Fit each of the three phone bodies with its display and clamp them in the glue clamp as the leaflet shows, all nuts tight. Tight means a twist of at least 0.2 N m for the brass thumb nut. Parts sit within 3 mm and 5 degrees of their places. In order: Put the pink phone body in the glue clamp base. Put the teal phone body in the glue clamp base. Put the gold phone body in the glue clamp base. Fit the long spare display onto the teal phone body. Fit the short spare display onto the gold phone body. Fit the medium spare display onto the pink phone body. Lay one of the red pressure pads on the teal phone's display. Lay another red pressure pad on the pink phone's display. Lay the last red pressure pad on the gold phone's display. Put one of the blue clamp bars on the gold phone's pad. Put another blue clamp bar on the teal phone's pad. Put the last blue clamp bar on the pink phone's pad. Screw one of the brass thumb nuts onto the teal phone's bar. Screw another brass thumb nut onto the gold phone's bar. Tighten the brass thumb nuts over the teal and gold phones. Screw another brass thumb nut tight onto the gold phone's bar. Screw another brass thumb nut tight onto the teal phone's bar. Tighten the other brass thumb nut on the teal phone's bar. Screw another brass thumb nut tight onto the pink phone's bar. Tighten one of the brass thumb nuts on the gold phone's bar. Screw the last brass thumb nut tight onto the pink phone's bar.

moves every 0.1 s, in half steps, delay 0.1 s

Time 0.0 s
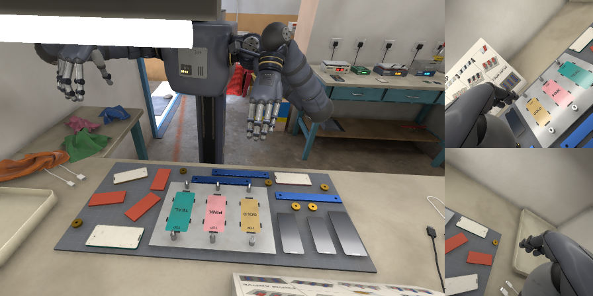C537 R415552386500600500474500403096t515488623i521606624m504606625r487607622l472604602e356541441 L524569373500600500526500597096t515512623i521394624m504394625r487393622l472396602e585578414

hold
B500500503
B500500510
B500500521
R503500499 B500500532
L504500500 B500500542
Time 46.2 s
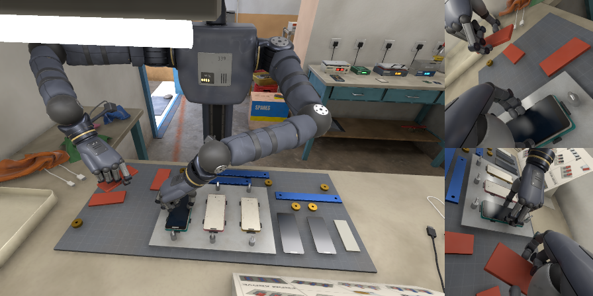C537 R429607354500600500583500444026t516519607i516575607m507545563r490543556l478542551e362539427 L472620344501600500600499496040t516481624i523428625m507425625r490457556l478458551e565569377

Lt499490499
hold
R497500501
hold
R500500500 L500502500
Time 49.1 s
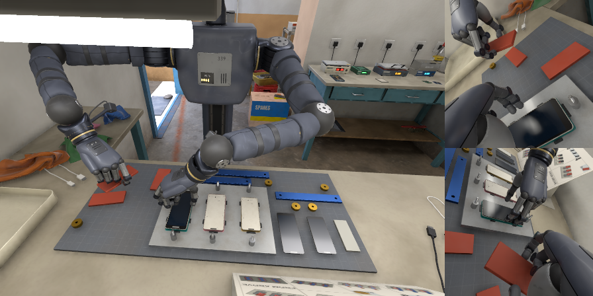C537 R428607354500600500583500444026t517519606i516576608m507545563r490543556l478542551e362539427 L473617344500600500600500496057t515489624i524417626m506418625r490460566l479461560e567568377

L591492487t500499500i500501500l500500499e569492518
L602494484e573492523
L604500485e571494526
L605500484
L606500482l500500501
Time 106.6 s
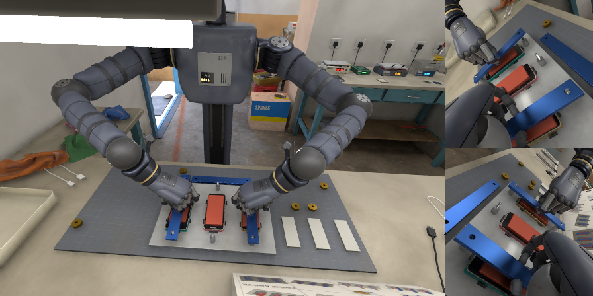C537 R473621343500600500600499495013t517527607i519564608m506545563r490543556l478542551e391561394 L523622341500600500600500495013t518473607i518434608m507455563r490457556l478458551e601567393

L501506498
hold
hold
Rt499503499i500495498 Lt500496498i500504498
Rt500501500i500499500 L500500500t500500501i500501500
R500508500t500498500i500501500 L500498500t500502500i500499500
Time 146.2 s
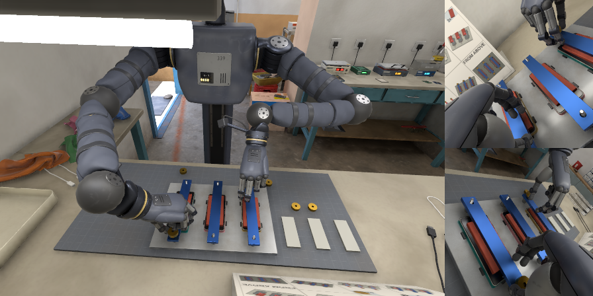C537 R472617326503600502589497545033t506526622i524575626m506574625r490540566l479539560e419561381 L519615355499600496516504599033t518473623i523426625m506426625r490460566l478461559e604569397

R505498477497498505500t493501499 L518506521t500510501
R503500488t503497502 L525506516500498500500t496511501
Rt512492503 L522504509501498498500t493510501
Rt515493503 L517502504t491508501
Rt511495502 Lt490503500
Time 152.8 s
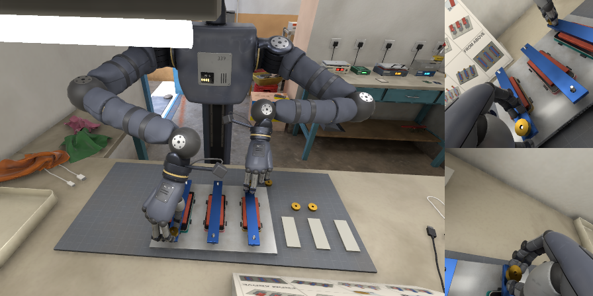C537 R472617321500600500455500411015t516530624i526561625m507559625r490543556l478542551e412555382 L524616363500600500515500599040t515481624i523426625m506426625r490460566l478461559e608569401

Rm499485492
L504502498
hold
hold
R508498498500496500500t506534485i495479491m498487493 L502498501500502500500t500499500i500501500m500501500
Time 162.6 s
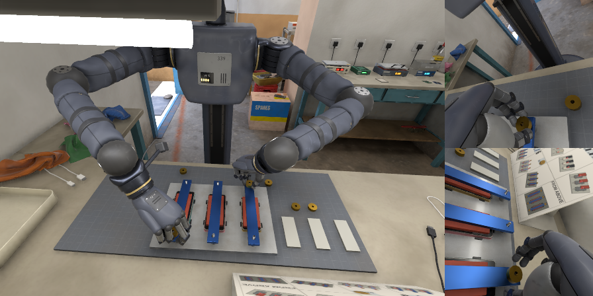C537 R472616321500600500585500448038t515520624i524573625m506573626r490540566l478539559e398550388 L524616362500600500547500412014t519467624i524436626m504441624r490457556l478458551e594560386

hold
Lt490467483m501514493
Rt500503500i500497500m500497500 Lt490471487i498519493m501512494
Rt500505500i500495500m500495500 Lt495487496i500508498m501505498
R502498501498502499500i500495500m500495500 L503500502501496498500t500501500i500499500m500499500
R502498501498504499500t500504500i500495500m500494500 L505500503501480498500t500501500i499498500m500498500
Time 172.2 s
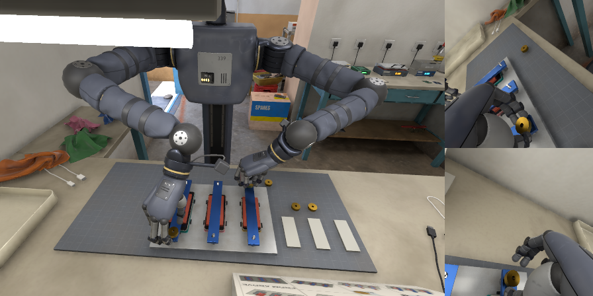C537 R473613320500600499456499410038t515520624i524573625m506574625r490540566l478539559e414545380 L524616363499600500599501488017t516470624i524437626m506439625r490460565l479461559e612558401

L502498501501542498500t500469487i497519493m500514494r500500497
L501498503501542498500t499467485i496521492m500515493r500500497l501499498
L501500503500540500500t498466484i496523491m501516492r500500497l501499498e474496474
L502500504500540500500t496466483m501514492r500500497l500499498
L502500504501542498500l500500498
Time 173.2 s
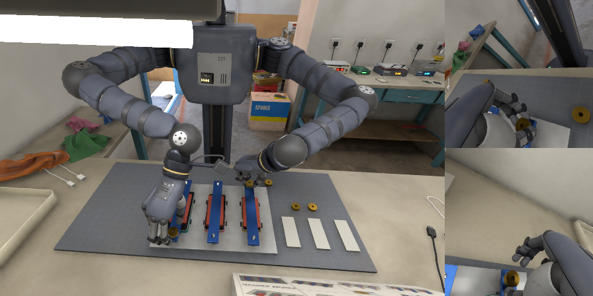C537 R473613320500600499456499410038t515520624i524573625m506574625r490540566l478539559e414545380 L524616363499600500565501424011t525467623i527441625m506440625r490459557l479459552e599560389

L501500498499534497500m501518491
hold
R499500502 L500498500t485470485m501517492
L503498499500502500500t483469484i494517493m499516493
hold
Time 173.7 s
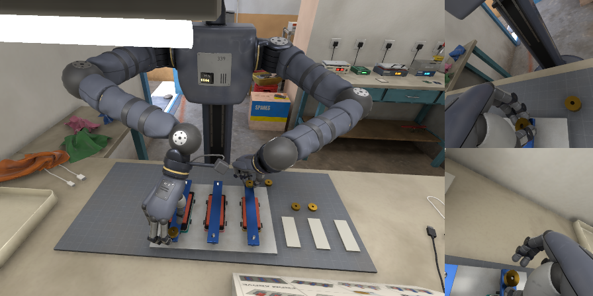C537 R473613320500600499456499410038t515520624i524573625m506574625r490540566l478539559e414545380 L524616363500600500547501412010t526466623i527441625m506440625r490458556l478458551e594560386

Lm501517491
Lt495484494i498509497m501509496
Lt501500500i501501500m500501500
L500496500t500501500i501499500m500499500
L500494500t498503500i500498499m500497500
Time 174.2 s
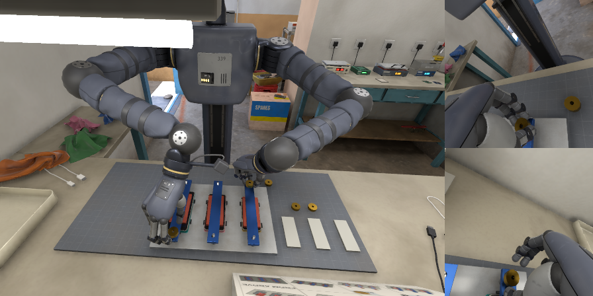C537 R473613320500600499456499410038t515520624i524573625m506574625r490540566l478539559e414545380 L524616363499600501547501412011t527466623i526440626m504440625r490458556l478458551e594561386

R503500499 L502490501t498503500i500497499m500496500
L501482503t495508500i500492499m500492499r500501502l500501501
L501482503t492512501i498489500m501488499r500503503l501503503
Lt492509501m502492500r500501506l500501504
L500498500t494505501i498496501r500501504l500501503
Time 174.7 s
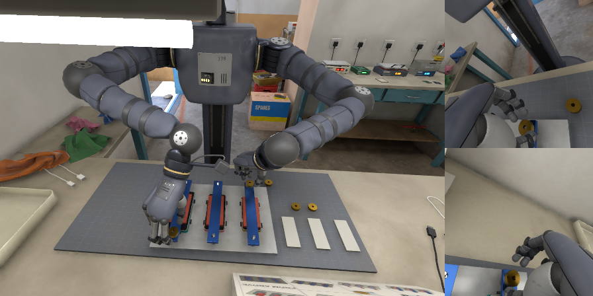C537 R473613320500600499456499410038t515520624i524573625m506574625r490540566l478539559e414545380 L524613363499600500547501412030t522475623i526431625m504429625r490459558l478460552e594559386

Lm501501500r500500503e498490496
Lt498500500i499500500r500500502l500500503
Lr500500502
Lr500500502l500500503
R499494509500492500500 L504496500500496500500r500500502
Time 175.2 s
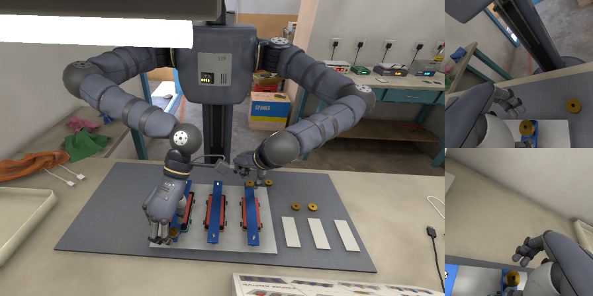C537 R473613320500600499456499410038t515520624i524573625m506574625r490540566l478539559e414545380 L524613363500600500547501412038t516480624i524427625m506427625r490460563l478460557e594558386

R498486525500480500500 L512490496500492500500r500500502l501500501
R496480547500460500500e447476521 L529486492500482500500l501500501e510496504
R493482574502438501500e421474535 L548488488500470500500e545496531
R492484592500422500500e406478547 L566494482498460499500e560492543
R493490600500414500500e405484556 L575500479498454499500e562492549
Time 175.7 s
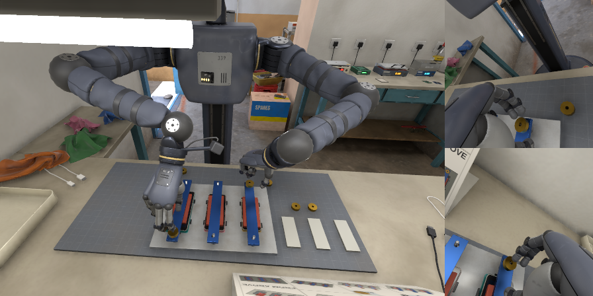C537 R472610330499600500483499402038t515520624i524573625m506574625r490540566l478539559e404541384 L530611361500600501558501418038t515480624i524427625m506427625r490460566l479460559e600557389

R495492601500412500500e412484560 L576502477500452500500e560494555
R493498600503412499500e423486562 L575506479499452502500e555496556
R492506602503412499500e434486560 L575510479500452500500e550492555
R494510603503410499500e444482555 L576514477500452500500
R495514601501412498500e463482543 L574518476500454500500
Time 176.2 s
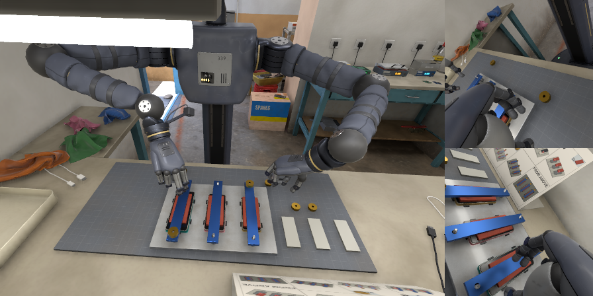C537 R470609356499600499558500419038t515520624i524573625m506574625r490540566l478539559e382537399 L550612356500600500587500451038t515480624i524427625m506427625r490460566l479461560e615555403

R495518594501418498500e479478529 L570520476500456500500
R495526587501422498500 L563522476500460500500
R493536578502430501500 L554524482498464499500
R494542562502444501500 L542526486498472499500
R497542538503464499500 L527526491500482500500
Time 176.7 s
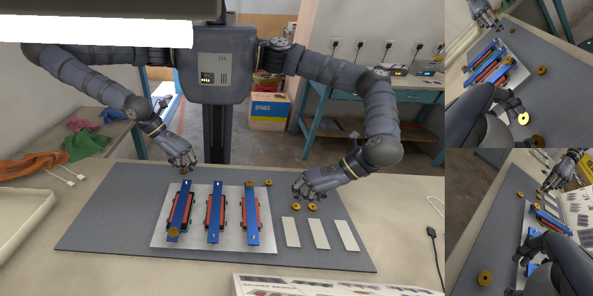C537 R468615381500600499598500479038t515520624i524573625m506574625r490540566l478539559e376533406 L568617350499600500599501487038t515480624i524427625m506427625r490460566l479461560e622555414

R498534518501482498500 L515520495500492500500
R500520504 L506510499
R499506502
hold
hold
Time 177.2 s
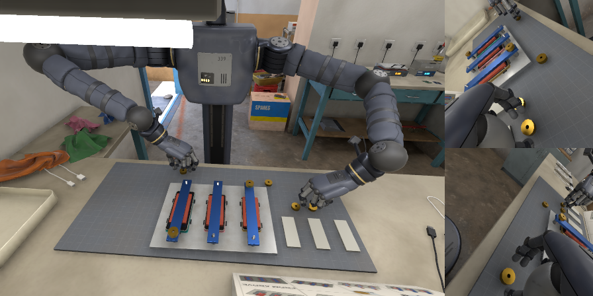C537 R468622386500600499600500496038t515520624i524573625m506574625r490540566l478539559e376538405 L572622349499600500600501496038t515480624i524427625m506427625r490460566l479461560e623556416

hold
hold
R499498502 L498500499
hold
R499498502
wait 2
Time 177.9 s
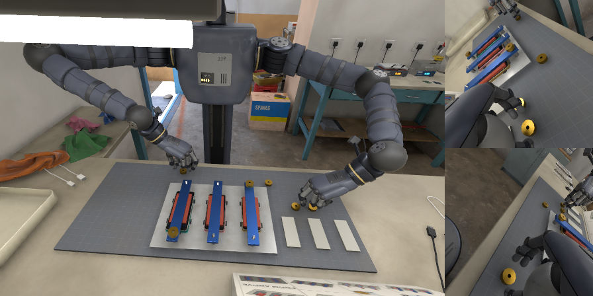C537 R468622386500600499600500496038t515520624i524573625m506574625r490540566l478539559e376538406 L572621349500600500600500496038t515480624i524427625m506427625r490460566l479461560e623556416

R501512503 L499510502
R500522504 L499522502
R501524503e502522497 L499524502
R500518500e500522500 L498518499
R500512500e496516502 L497510501
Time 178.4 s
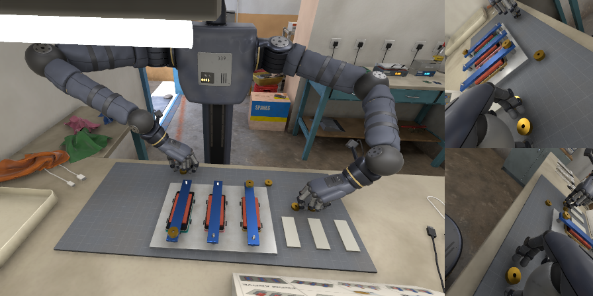C537 R468626387500600500600500496038t515520624i524573625m506574625r490540566l478539559e376540405 L571625349500600500600500496038t515480624i524427625m506427625r490460566l479461560e622557415

R500504500 L499504502
Lm500499501
Lm500498501
hold
Lm501498501
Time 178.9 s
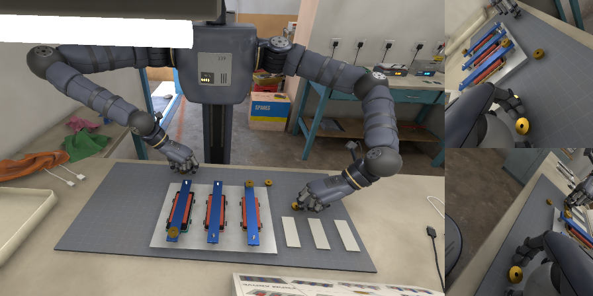C537 R468626387500600499600500496038t515520624i524573625m506574625r490540566l478539559e376542405 L571626349499600500600501496038t515480624i524427625m506428625r490460566l479461560e622558415

Rt500505500i500495500m500496500 Lt500496500i500504500m501504500
hold
Ri500495500m500496500 Lt500496500i500504500m500505500
Rt500503500i500495500m500496500 Lt499497500i500504500m500505500
Rt500503500i500495500m500496500 Lt499497500i500504500m500505500
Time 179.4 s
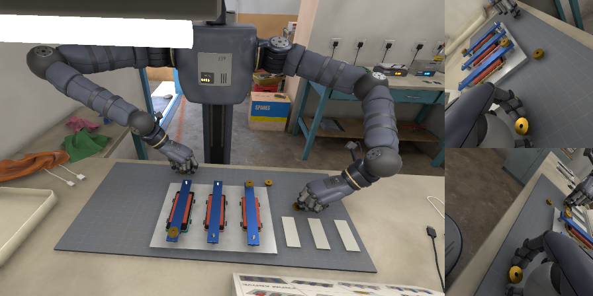C537 R468626387500600499600500496029t515524624i524567625m506569625r490540566l478539559e376542405 L571626349499600500600501496029t516476624i524431625m507432625r490460566l479461560e622558415

Rt500503500i500495500m501496500 Lt500496500i500504500m500505500
Rt500504500i500494500m501496500 Lt500496500i500504500m500505500
Rt500504500i500494500m500496500 Lt500496500i500504500m500502500
Rt500499500i500499499m500496500 Lt500501500i500504500m500500499
Ri499500499m500496500 Li500505500
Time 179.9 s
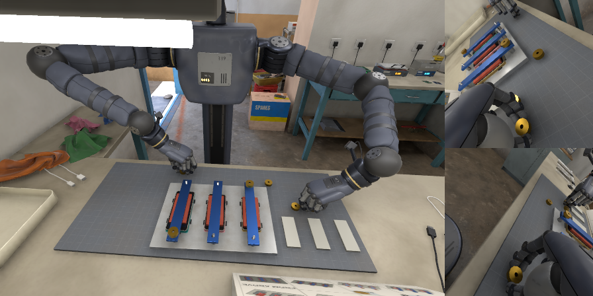C537 R468626387500600499600500496020t515527625i524561626m506563625r490540566l478539559e376542405 L571626349500600500600500496021t515473625i524437625m507437626r490460566l479461560e622558415

Rt501503499i499496499m500501500 Lt500496499i500501500m500503499
Rt501511498i499493499m500499499r500500499l501500499 Lt501489498i499502499m499505499r500500498l500500498
Rt501515497i499492498m499497498r500500497l501500497 Lt501488498r500500497
Rt501513497m500496498 Lt501491498r500500497l501500497
Rr500500497l501500497 Lt501491498i499504499m500506498r500500497
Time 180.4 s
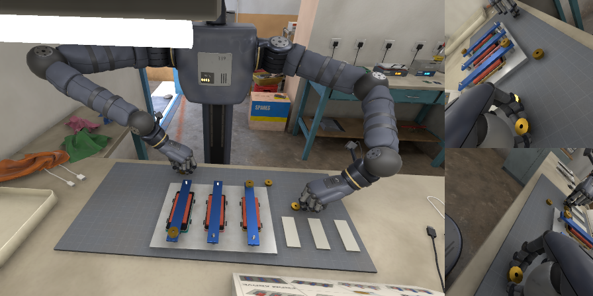C537 R468626387500600499600500496018t514528624i524561626m506562625r490540564l479539557e376542405 L571626349500600500600500496019t515471624i524438625m506437625r490460564l479460558e622558415

Ri499492497r500500497 Lt500489497i499505498r500500497l501499498
Rr500500497l500500498 Lr500500497l500500498
Lm500507497r500500497l500500498
Rt503513497i498492498m499495499r500500497l500500498 Ll500500498
R500498500l500501498 L498496499500498500500r500499497l500499498
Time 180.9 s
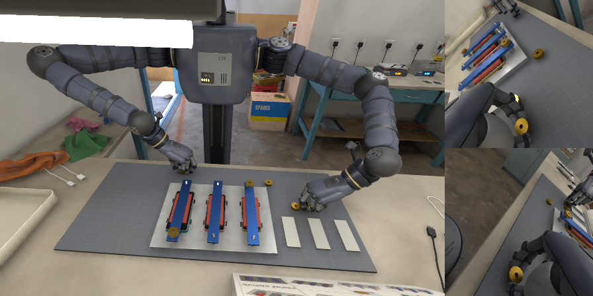C537 R468626387500600499600500496018t514528624i525560625m507562625r490540560l479539554e376542405 L571626349500600500600500496018t515471624i523438625m506438625r490460559l479460554e622558415

R502490497500498500500t503514496r500501498l500501498 L492480495500492500500t500488497l500499498
R504480490500494500500i498491497m500495498 L481464485500484500500l500499498
R504468479500488500500i498490497r500501499l500501499 L458456473500466500500r499499499
R506460468500484500500r499501499l500501499 L433458464500450500500t500487496l500499499
R511458457502478501500t502515496 L417464455500438500500r500498499e489482476
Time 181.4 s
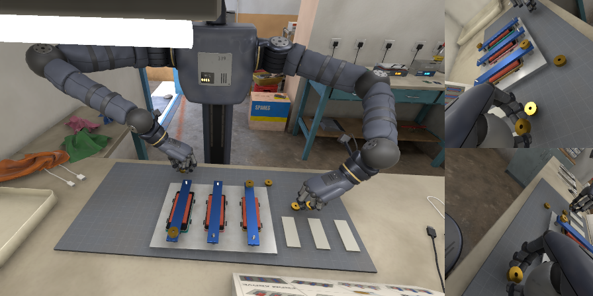C537 R469621384500600499600500502018t515528624i524560626m506561625r490541557l478541552e376541405 L565619345500600500599500514018t515471624i523438625m506438625r490459557l478459551e622556415

R515458450502472501500 L413472450500434500500t500485496i499506499m500508497
R517464447500470500500r500501499l500501499 L414478448500434500500
R517472447500470500500t503516495i498489496m500494497 L417482452500434500500i499506498m499509496
R514482452500474500500r500502499 L417484455498434499500m499509496
R512490458500478500500t503516496e535504470 L418486453498434499500e448514443
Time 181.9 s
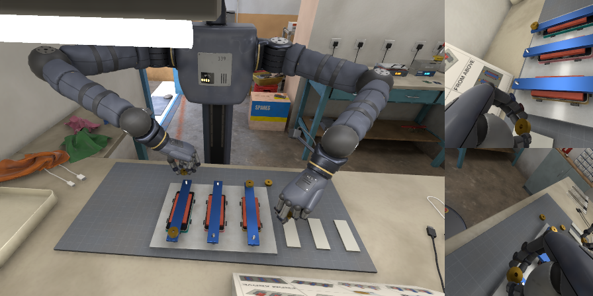C537 R473612370500600500596500527017t515528624i524560626m507561625r490542556l478542551e383541398 L543613332500600501574499567018t515471624i523439625m506438625r490457556l478458551e616552405

R508502472500484500500 L418492450497436501500
R505512484498490499500 L421500450497436501500
R502514494 L435506461498448499500
L456512477498464499500
L479512489498480499500
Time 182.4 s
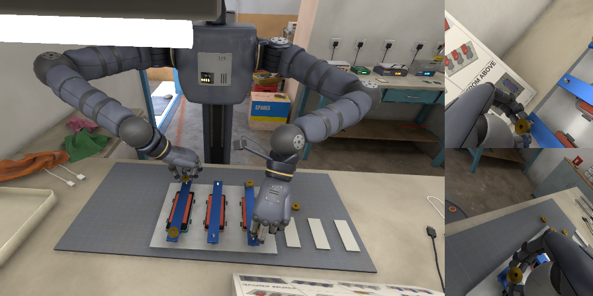C537 R474614365500600500593500537018t515528624i524560626m507561624r490543556l478542550e389543393 L523612320500600500530500595018t515471624i523439625m506438625r490457556l478458551e600556389

Rm499496498
hold
L500500500
hold
R500502500t502512497i498492497m500497499
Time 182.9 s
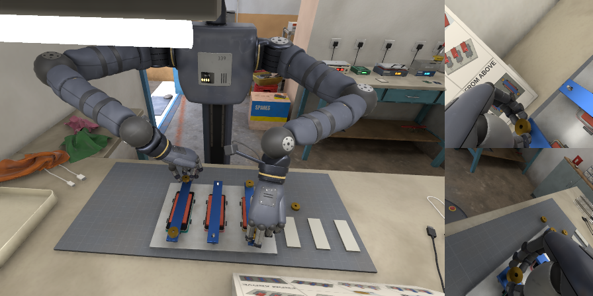C537 R475613365500600500593500537018t515528624i524560626m506561624r490543556l478542550e389543393 L522613319500600500525500597018t515471624i523439625m506438625r490457556l478458551e596558387

R502506501 L500504500
R502508501 L502506501
R500508500m500497499 L502508501
R500508500 L502508501
R500508500 L502510501
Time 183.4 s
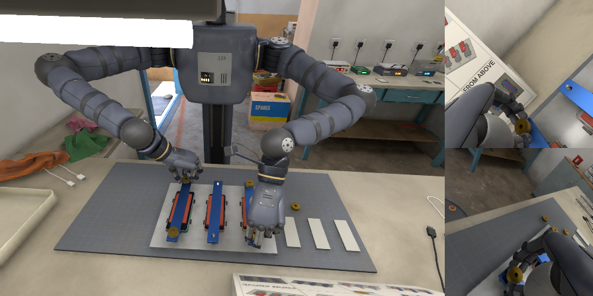C537 R475615365500600500593500537018t515528624i524560626m506562625r490543556l478542550e389544393 L522614319500600499525501597018t515471624i523439625m506438625r490457556l478458551e596558387

R501504498500522500500 L502510501500522500500e508488503
R501502498500554500500t502513497i498491497e477472518 L503510499503554499500e514476504
R500502500500572500500t502515496i498490497m500496499e477446521 L504510500503572499500
R500504500500566500500t503517495 L503508499500566500500
R501502498500554500500m500495498 L504508498500554500500
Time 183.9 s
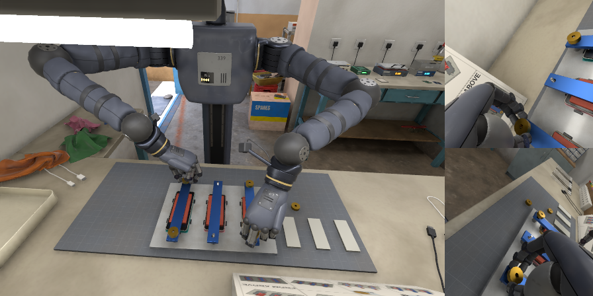C537 R475616366500600499600500499017t514528624i524559625m506562625r490543556l478542550e386538396 L522614319500600500559500581017t515471624i523439625m506439624r490457556l478458551e598555388

R499502497500546500500e512444500 L504508498500546500500
R499502497500542500500 L501506498502544501500
R500502500500542500500e507478500 L501500498499542502500
R500502500500530500500 L500498500499530502500
R498502499500514500500 L498500499500514500500
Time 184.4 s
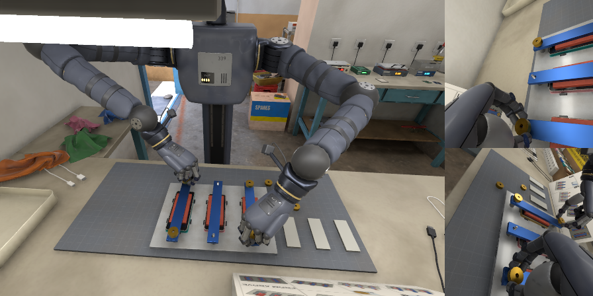C537 R475616365500600499592500460017t514528624i524558625m506562625r490543556l478542550e388526396 L522615319500600500586501551018t515471624i523438625m506438625r490457556l478458551e597557387

hold
Lt499485496
Rt503514496 Lt499486496i500505499m500508497
R498502499501500498500t501506499i499496499m500498500 L501500498499500502500t499494499i500502500m500503499
R497502498499500497500t500499500i500501500m500501500e490514505 L503500499498500503500t500501500i500499500m500499500
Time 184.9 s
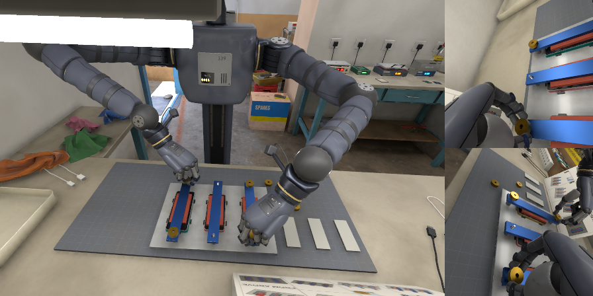C537 R475616365500600499591500458017t514528624i524559625m506562625r490543556l478542550e387527397 L522615319500600500588500548018t515471624i524439625m506438625r490457556l478458551e596557387

R500502496t500498500i500502500m500502500e491520504 L499500497t500502500i499498500m500498500
R507502493t500497500i500503500m500503500e497520498 L492500495t500503500i499497500m500497500
R519500496499496497500t500497500i500503500m500504500 L486500484499496502500t500503500i500496500m500496500
R530498505498490496500t500493500i500513500m500509500r500499502l500499501 L485502471498490503500t499507499i500491500m500490500r500502502l500501501
R533500507498486496500t501494499m500509500r500498506l501498505 L485502467498486503500t498504499i501492500r500502506l501502505
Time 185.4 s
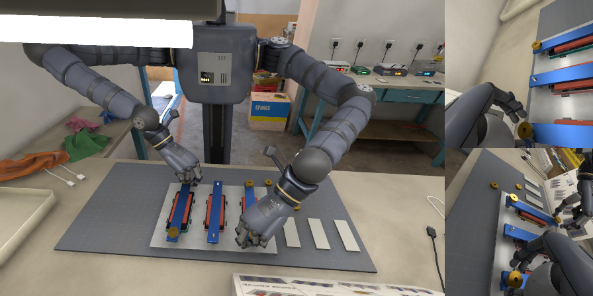C537 R477616365502600499591498459031t514519625i524563626m506566625r490543556l478542550e386531397 L520615317498600498587503550033t517481625i523434625m506433625r490457556l478458551e596558387

R532500506499484497500r500499504l500498504 L486502470499484502500i500494500r500500505l500501504
R525500497500484500500t502503499r500497504l501498505 L483500478500484500500t499494499r500501503l501502504
R523500491500484500500t501508500r500498504l501499504 L478500486500484500500t501492499i500499500r500500502l501502503
R518498483500484500500t499510500l501500504e512512489 L476500497499484502500t502491499l500501504
R511498479498484499500t495513500r500500502l500500502 L476500504500484500500t505491500r500500502e493486493
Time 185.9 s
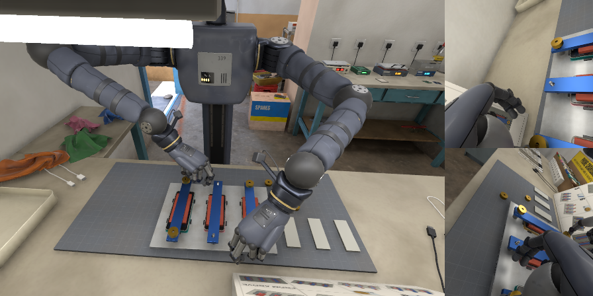C537 R484616365503600499596497472050t521509624i524574626m506574625r490539563l479539558e391530392 L517615311497600498579504562044t510485624i523426625m506426625r491459562l479461557e591558384

R501500477498484499500t492511499r500500502l500500501 L481500512500486500500t507493500r500500502
R493500477498484499500t490510499 L484502518500486500500t509497501
R485500479498484499500t485505499r500501501 L495506523502484501500t508501501r500500502
R477502488500482500500t487497500 L507504523502484501500t506505501
R474502500500482500500t491494501 L516504520501484498500t504507501
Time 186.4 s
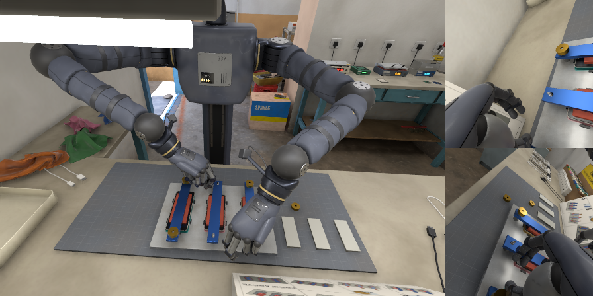C537 R483615361503600499599497485031t515528622i524574626m506574625r490540566l479539559e391536392 L514615314497600497570504572032t517473623i524426625m506426625r491459565l478461559e592555384

R478500512500484500500t496492501 L523502517501484498500t501509501
R483498520500484500500t503494501 L529502507500484500500t498510502
R489500524500484500500t506495501 L533502497500484500500t496510501
R498502525500486500500t507497501 L531504489500484500500t494508501
R506502528500486500500t508499501 L525504480500484500500t492505500
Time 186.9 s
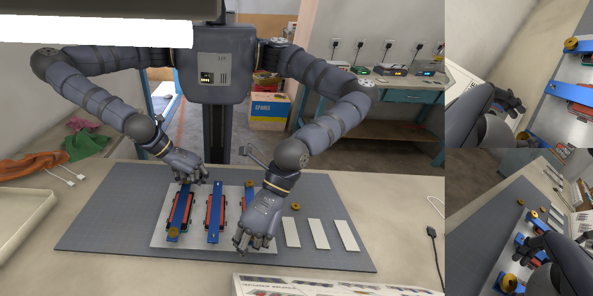C537 R478616364503600499600497500043t509516624i524574626m506574625r490540566l479539559e386541395 L519615316497600497559504581042t523483625i524426625m506426625r491459566l478461559e596554386

R513502527503484499500t508501500e506500494 L517502473498484499500t491500500
R519500522503484499500t507504500 L508500472498486499500t491495500
R524500511500486500500t505507500 L497500475500486500500t494492500
R525502502500486500500t501507500 L488502478500484500500t497490499
R519500493500486500500t499506500 L481500485500484500500t500492499
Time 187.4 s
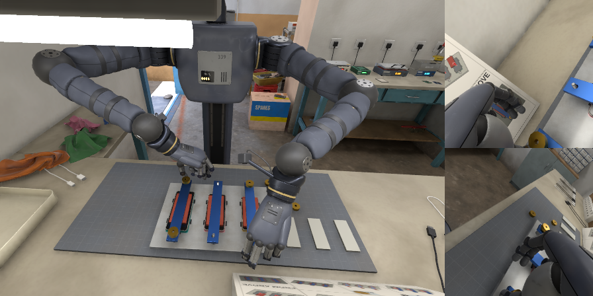C537 R482616370503600500599497514045t521514625i524574626m506574625r490540566l479539559e388542394 L521616310498600497547504588045t510486625i524426625m506426625r491459566l478461559e594554385

R516498486500486500500t496506499 L477500495500486500500t503493499
R507498481500484500500t494504499 L480502506500486500500t505496500
R502498475498484499500t491501500 L483502513500484500500t507499501
R492500476498484499500t490497500 L488502519500484500500t508502501
R480502480500484500500t490493501 L494504525501484498500t508505501e503498499
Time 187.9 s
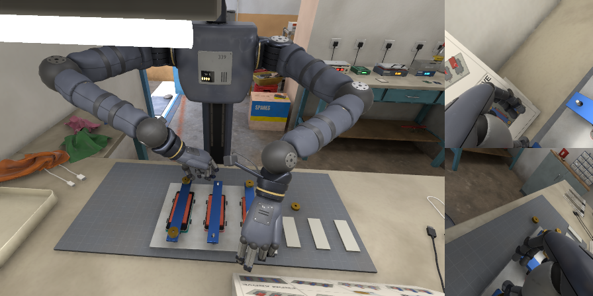C537 R485615366504600501596496527033t519526623i524574626m506574625r490540566l479539559e393545390 L517615310498600496534504594033t511474623i524426625m506426625r491459566l478461559e590555383

R473502490500484500500t493490501e496506502 L503504525501484498500t506508501e511498505
R471500501500486500500t496488501 L514504523500484500500t503511502e513498506
R475500510500486500500t500488501 L524502518500484500500t500512502e519502512
R481502519500484500500t503492501 L530502512501484498500t497511501e517504511
R488502523499484502500t505496501 L531502500501484498500t494509500e514502509
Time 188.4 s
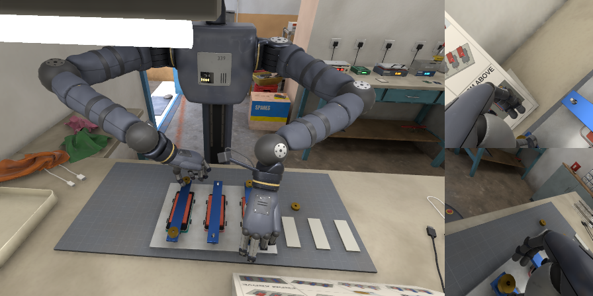C537 R479616366504600501591496540045t509514624i524574626m506574625r490540566l479539559e392547391 L519615315499600496521504598039t522480625i524426625m506426625r491459566l478461559e592555384

R494502525501486503500t505499500 L530502490500484500500t492505500e507500504
R502500523502486501500t504502500 L528502482500484500500t491501500e503500502
R508500521500484500500t503504500 L523502479500486500500t492495500e497500498
R514500516500484500500t502505500 L512502477500486500500t494491499e486500491
R520500510500484500500t501507500 L502500475498484499500t497489499
